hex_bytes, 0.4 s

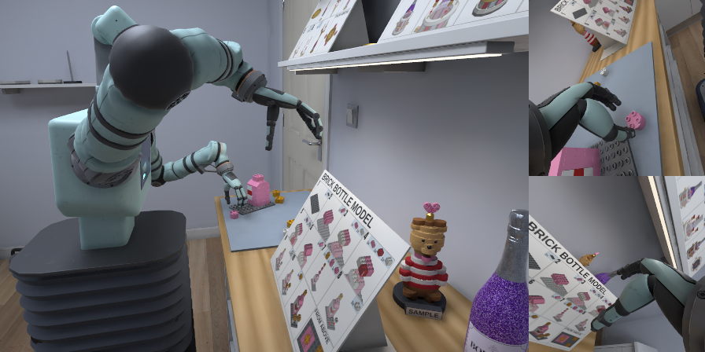R 55 120 642, 21 95 -23, 97 -23 -7, 81, tips 13 -10 103, 18 89 104, 3 89 105. L -117 440 1121, 0 100 0, -76 0 65, 46, tips 13 -10 105, 18 -69 106, 3 -69 106. Base. Camera 504, 0 29 96, 100 2 0

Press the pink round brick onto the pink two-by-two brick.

80080080080080080000080080080080080080080080080081B8028E17FF8037E46E5800800800800800800800800800800800800
